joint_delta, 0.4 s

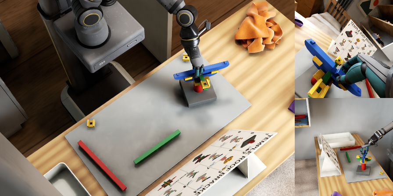R joints -75 24 -54 100 -15 41 61, 511 166 1024, 2 -2 -100, 91 -41 3, 14, tips 12 26 106, 17 53 106, 3 53 108. Torso joints 552. Camera 1000 -398 2268, -37 26 -89, 62 78 -3

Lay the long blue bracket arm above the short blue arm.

R502484498481496527483517t501491498i500511499m500509498
